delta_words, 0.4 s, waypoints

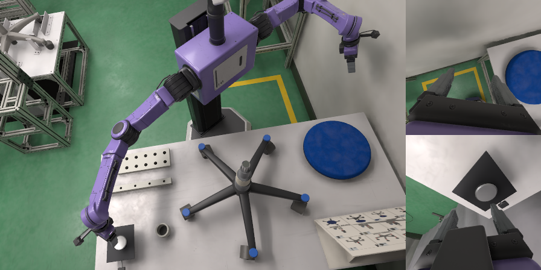R -504 1082 86, -17 94 -30, 87 0 -50, 78. L 609 962 829, 39 91 -14, -32 0 -95, 84. Base. Camera 1211, -8 89 45, 100 9 0

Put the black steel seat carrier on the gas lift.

R left 3 down 1 away 1 tipaway 0 L near 3 tipaway 0 B500500529
